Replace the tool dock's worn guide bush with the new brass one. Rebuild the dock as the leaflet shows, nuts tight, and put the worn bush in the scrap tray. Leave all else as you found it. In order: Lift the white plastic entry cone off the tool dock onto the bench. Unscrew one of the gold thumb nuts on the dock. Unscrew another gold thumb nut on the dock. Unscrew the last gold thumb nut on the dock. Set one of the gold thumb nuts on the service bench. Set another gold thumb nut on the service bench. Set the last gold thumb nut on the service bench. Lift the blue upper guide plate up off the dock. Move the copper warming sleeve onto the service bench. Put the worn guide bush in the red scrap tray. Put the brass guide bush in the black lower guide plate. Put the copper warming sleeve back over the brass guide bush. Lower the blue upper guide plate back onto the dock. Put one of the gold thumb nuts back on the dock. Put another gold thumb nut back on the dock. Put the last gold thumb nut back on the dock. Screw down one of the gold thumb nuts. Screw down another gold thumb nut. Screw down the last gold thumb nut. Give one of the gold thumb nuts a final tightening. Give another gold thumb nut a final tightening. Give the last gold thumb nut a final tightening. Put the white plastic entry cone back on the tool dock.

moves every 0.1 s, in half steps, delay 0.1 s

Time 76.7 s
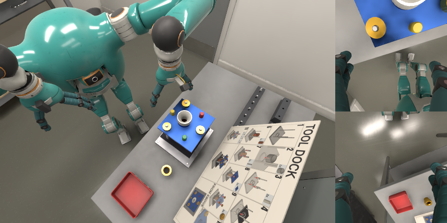C562 R415605302499600500586501552126t500425646i512574647m488574647e350560268 L497612326500600500414500449126t500575645i512426647m488426647e525567393

hold
R500488500 L500492500
R500470500 L500478500
R500458500 L500456500
R500454502 L500434500
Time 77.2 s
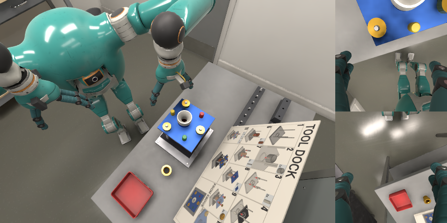C562 R415600301499600500586501552126t500425646i512574647m488574647e351558269 L497606326500600500414500449126t500575645i512426647m488426647e525566393

R498466502 L500436500
L500454498
L500474498
L500490500
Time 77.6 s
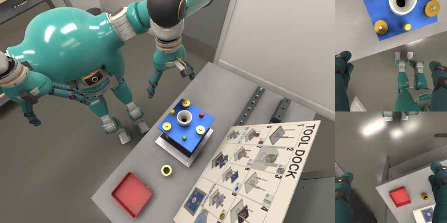C562 R415595302499600500586501552126t500425646i512574647m488574647e351557269 L497596326500600500414500449126t500575645i512426647m488426647e523563391

hold
hold
B500500501
B503501510
B509502526
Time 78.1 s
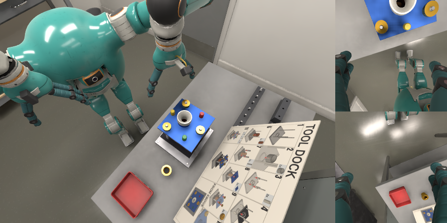C562 R416595302499600500585501553126t500425646i512574647m488574647e353557269 L498595327500600500415500448126t500575645i512426647m488426647e524563392

B515503542
B519505554
B521506563
B522506567
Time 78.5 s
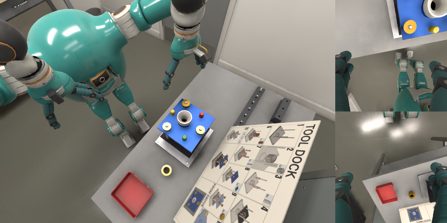C562 R436596302499600500576501565126t500425646i512574647m488574647e378557259 L512596339500600500424500435126t500575645i512426647m488426647e528563408

B522506565
B520506559
B517505549
B512503536
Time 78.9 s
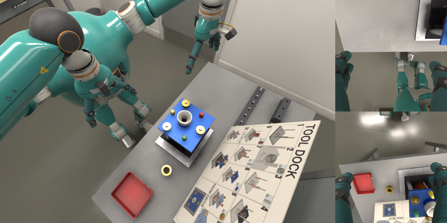C562 R458596306499600500563501578126t500425646i512574647m488574647e409557254 L527596357500600500437499422126t500575645i512426647m488426647e529563427

B506501519
hold
hold
hold
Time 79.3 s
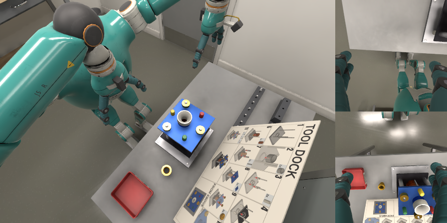C562 R461596307499600499560501580126t500425646i512574647m488574647e414557253 L528595360500600500440500420126t500575645i512426647m488426647e529563430

R502500500
hold
hold
hold
R501500488502484498500 L495500488t500492500i500509500m500509500
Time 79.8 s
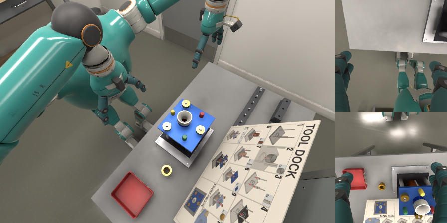C562 R461596307499600499560501580126t500425646i512574647m488574647e414557253 L529596360500600500440500420126t500575645i512426647m488426647e529563430

R503502472504466498500 L489500472t500488500i500512500m500512500
R504502452506444498500 L480500449t500489500i500511500m500511500
R503502438506426496500e471532475 L475502431t500491499i500511499m500511499
R505502432508418498500e461518480 L471502423t500493500i500511500m500511500
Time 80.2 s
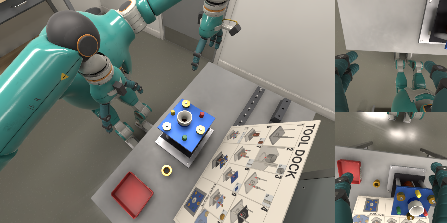C562 R462596300501600503531497595126t500425646i512574647m488574647e410563248 L526596352500600500440500420108t500563646i512438647m488438647e530562420

R505502432508416500500e469518483 L469502423t500494500i500511500m500511500
R505502434508414500500e478512489 L471502423t500494500i500512500m500512500
R507502434508414502500e480500495 L473502421t500493500i500512500m500512500
R507502434508416502500e488488503 L471502421t500493500i500512500m500512500
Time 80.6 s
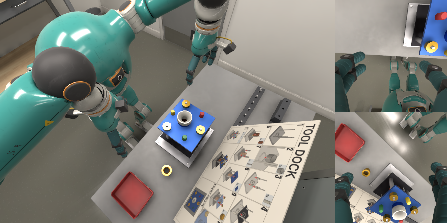C562 R464596285496599510469489594126t500425646i512574647m488574647e404565246 L519596335500600500440500420086t500555646i512452647m488452647e529560403

R507504438506418504500e494482506 L469502421t500492500i500505500m500505500
R506502452504436504500e500480508 L471500421t500491500i500505500m500505500
R503500468502456502500e500486506 L471502423t500491500
R501500484500478500500e500492504 L471504423t500502500i500501500m500501500
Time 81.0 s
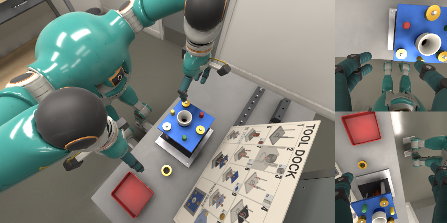C562 R465597273487599511426483565126t500425646i512574647m488574647e403561247 L513596317499600500440500420068t500546646i512460647m488460647e524558386

L473502427500500498500t500490499i500511499m500511499
L480498445t500497500i500501500m500501500
L486500465t500495500
L493500484
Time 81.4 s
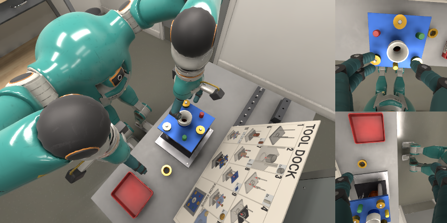C562 R465597271487599510422483560126t500425646i512574647m488574647e403561247 L507596303500600501440501420057t500540646i512466646m488466646e518558373

R502500500500498500500
R500500500 L500500500
R500500500500500500500 Li500499500m500499500
L500504500
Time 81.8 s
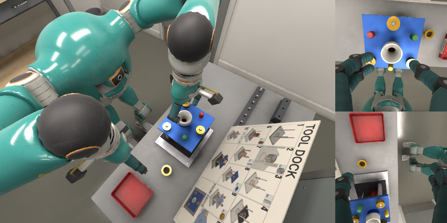C562 R465597271487599510421483560126t500425646i512574647m488574647e403561247 L507596302500600500440500420060t500540646i512463647m488463647e517558373

L500516500
L502528498500502500500
L502540498
L500546500
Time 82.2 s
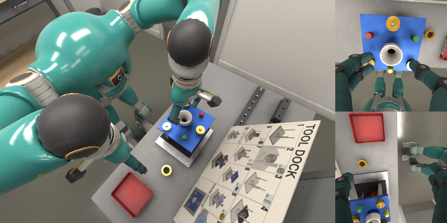C562 R465597271487599510422483560126t500425646i512574647m488574647e403561247 L507601302500600500439500421060t500540646i512462647m488462647e519561373

L500540500
L500530500
L500516500
hold
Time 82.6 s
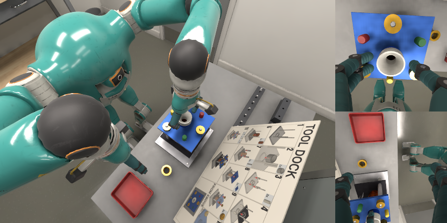C562 R465597271487599510422483560126t500425646i512574647m488574647e403561247 L507609302500600500439500421060t500540646i512462647m488462647e521564373

hold
Lt500496500i500504500m500504500
Lt500495500i500505500m500505500
Lt500495500i500505500m500505500
Lt500495500i500505500m500505500
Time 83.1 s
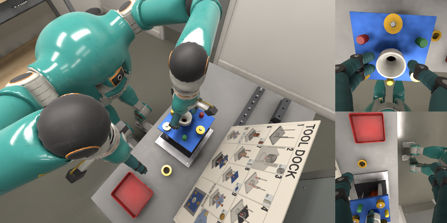C562 R465597271487599510422483560126t500425646i512574647m488574647e403561247 L507609302500600500439500421052t500535646i512466647m488466647e521564373

Lt500495500i500505500m500505500
Lt500495500i500505500m500505500
Lt500494500i500505500m500505500
Lt500500499i500505500m500505500
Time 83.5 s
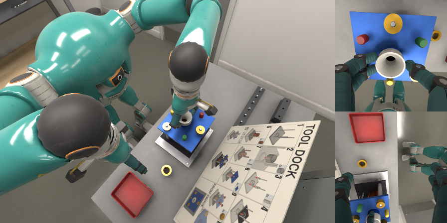C562 R465597271487599510422483560126t500425646i512574647m488574647e403561247 L507609302500600500439500421042t500531646i512471647m488471647e521564373

Lt500495498i500504499m500504499
Lt500484495i500511497m500511497
Lt500473491i500517495m500517495
Lt500471490i500520494m500520494
L498498500i500521494
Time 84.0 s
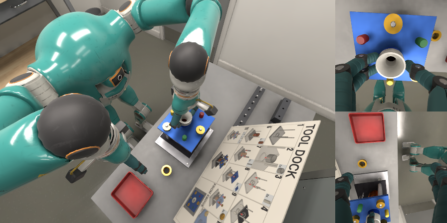C562 R465597271487599510422483560126t500425646i512574647m488574647e403561247 L507609302500600500439500421039t500529645i512472647m488473647e521564373

L500482500i500521493m500521493
L500464500
L502452502i500522493
L504452506t500479493i500517495m500516495e488472507
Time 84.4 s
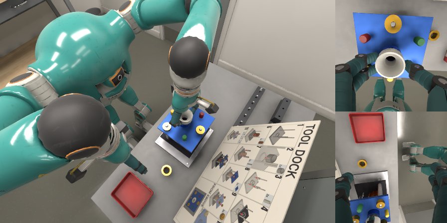C562 R465597271487599510422483560126t500425646i512574647m488574647e403561247 L507604302500600500439500421039t500528645i512472647m488473646e519561373

L513464517t500481494i500515496m500515496
R502500504 L525480531
R517502515 L542492548
R535502529 L557498566
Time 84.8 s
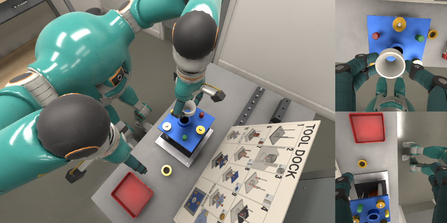C562 R465597272487599510422483560126t500425646i512574647m488574647e405561248 L511597307500600500439500421039t500529645i512472647m488473646e522559380

R558504548 L565500575
R575504563e580490535 L567500579
R579504569e586488544 L568500581
R581502571e582494549 L568500581
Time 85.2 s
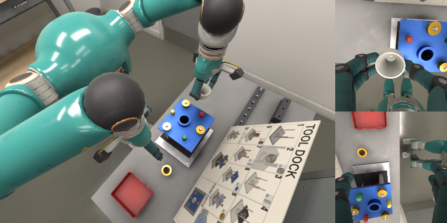C562 R479597283486599510422483560126t500425646i512574647m488574647e421559255 L525597323500600500439500421039t500529645i512472647m488473646e529561397

R581504569e582496555 L567500579
R581506569e577498561 L565504575
R581506569e577500569 L559522570
R577504567e569502573 L551546560
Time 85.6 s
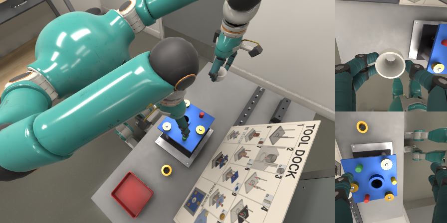C562 R497599298486599510422483560126t500425646i512574647m488574647e439559269 L540598341500600500439500421039t500529645i512472647m488473646e531564413

R562502553e553502564 L532570539
R542504536 L513592515
R521502517 L502600502
L498602500
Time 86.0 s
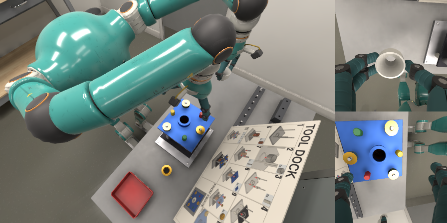C562 R509599309486599510422483560126t500425646i512574647m488574647e448560280 L546615348500600500439500421039t500529645i512472647m488473646e534572420

R500498500502500500500 L498602500t500478493i500518495m500517495e508534510
L500602500t500476492i500520494m500519494e506530510
L500590500t500473490i500522493m500521493
L498574500
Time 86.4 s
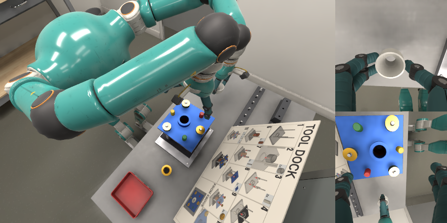C562 R509599309487599510422483560126t500425646i512574647m488574647e448560280 L546638348500600500439501421039t500528645i512472647m488473646e535579421

L500550500
L500530500498500500500t500476492i500520494m500519495
L498514500t500478493i500518495m500517495
Lt500481495i500516496m500515496
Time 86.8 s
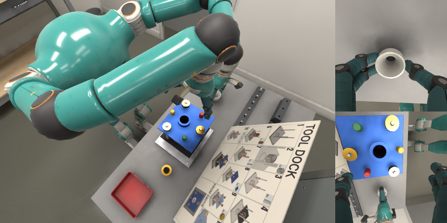C562 R509599309487599510422483560126t500425646i512574647m488574647e448560280 L546647348500600500439500421039t500528645i512472646m488473646e536582422

Lt500478493i500518495m500517495
Lt500476492i500520494m500519495
R500504498 Lt500473490i500522493m500521494
R502516498
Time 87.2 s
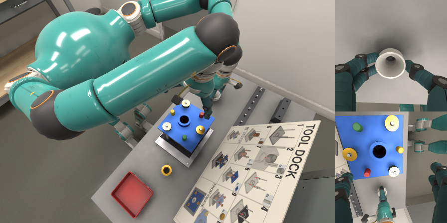C562 R509599309487599510422483560126t500425646i512574647m488574647e448560280 L545647348501600500439500421039t500529645i512472646m488473646e536582422

R504530496500502500500
R504540496
R502542498
R500536500
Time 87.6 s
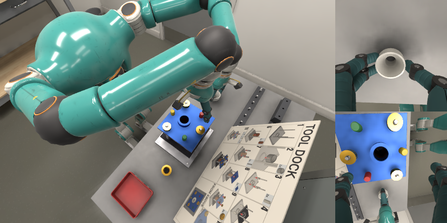C562 R509606308487599511422483560126t500425646i512574647m488574647e448564277 L545647348501600500439500421039t500529645i512472646m488473646e536582422

R500530500
R500516498
hold
hold
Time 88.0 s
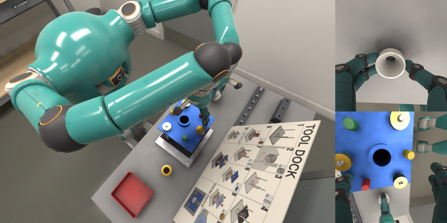C562 R509611308487599511422483560126t500425646i512574647m488574647e448566275 L545647348501600500439500421039t500529645i512472646m488473646e536582422

hold
R496502496e494494496 Lt500486496i500511497m500511497
R488502493498500500500 L500502500t500499500i500501500m500501500
R472502497 L500500500t500501500i500499500m500499500
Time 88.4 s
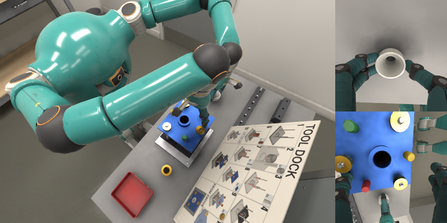C562 R508612308487599510422483560126t500425646i512574647m488574647e447565274 L545647348501600500439500421040t500529645i512472646m488472646e536582422

R462500502 Lt500503500i500497500m500497500
R461500484 L500500500t500503500i500496500m500496500
R470500463 L500494500t500507500i500492500m500491500
R494500452 L500478498t500507500i500492500
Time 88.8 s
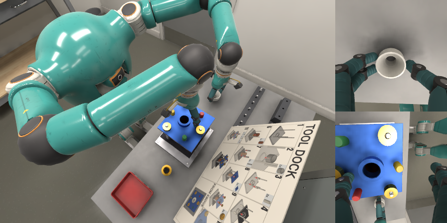C562 R501611305487599510421484560126t500428647i512574647m488574647e441565268 L545647348500600500439500421049t500534645i512468646m488468646e536582422

R516500453t500496499e498500498 L502456498i500494500
R533502469t500492497 L502430500
R542502490t500489496 L502410500i500499500e492462498
R541500516t500491496 L502402500e490456494
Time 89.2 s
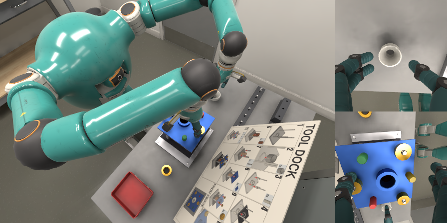C562 R505611298486599510423483561126t500426646i512574647m488574647e443565269 L545632347500600499439500421059t500539645i512462646m488463646e535577422

R530500537t500495497 L502400502
R508500544 L500402502
R490498540t500501500 L500408500
R471500527t500503501 L502426508
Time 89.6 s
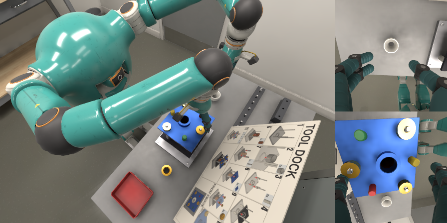C562 R508611306487599510422484560126t500419642i512574647m488574647e447565274 L546611348500600499439499421059t500539645i512462646m488463646e533569420

R458500510t500505503 L505446518
R459500486t500506503e469492467 L507468528
R468500461t500507504e469496467 L507486530
R490504444t500504502e479502477 L505496518
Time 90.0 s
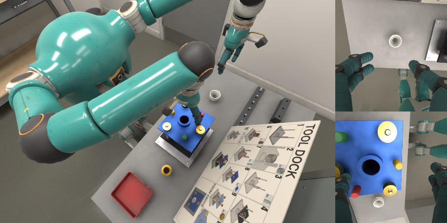C562 R501611306487599509421484559126t500427646i512574647m488574647e442564268 L547603354500600499439499421059t500539645i512462646m488463646e532567423

R514502447
R533502465t500495498
R544504488t500491496
R541502516t500490496
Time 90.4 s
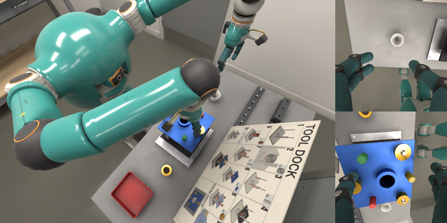C562 R505611298486599510423483561126t500430647i512574647m488574647e443565269 L547603354500600500439500421059t500539645i512462646m488463646e532567424

R532500539t500492497
R512498548t500497499
R490498544
R471500527t500503501e483490487
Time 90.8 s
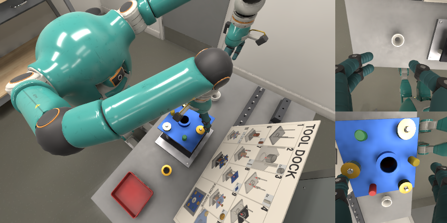C562 R508611307487599510422484560126t500419643i512574647m488574647e447566274 L548603354500600499439500421059t500539645i512462646m488463646e532567424

R458500508t500505502
R461500486t500506502
R470500461t500506503
R490502446t500503501
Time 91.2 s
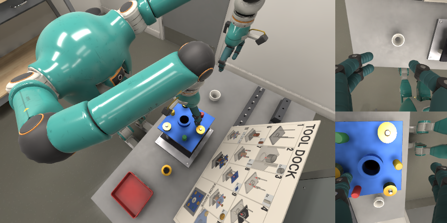C562 R501611306487599510421484559126t500428646i512574647m488574647e442564268 L547603355500600499439500421059t500539645i512462646m488463646e532567424

R514502449t500499500
R535502466t500495498
R542502488t500491497
R541500514t500489496e530498535
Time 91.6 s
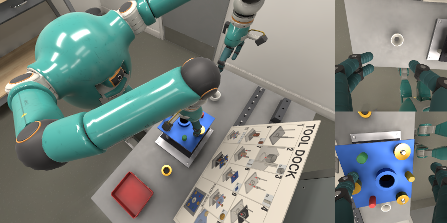C562 R505611298486599510423483562126t500430647i512574647m488574647e443566269 L547603354500600500439500421059t500539645i512462646m488463646e532567424

R534500539t500491496e528496537
R512500548e517496523
R490500544e502494506
R471498525t500503502
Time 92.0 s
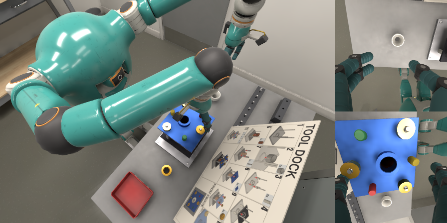C562 R508611307487599510422484561126t500419642i512574647m488574647e447565274 L548603354500600499439500421059t500539645i512462646m488463646e532567424

R458500508t500505503
R461500486t500506503
R470500461t500507503
R490504444t500504501
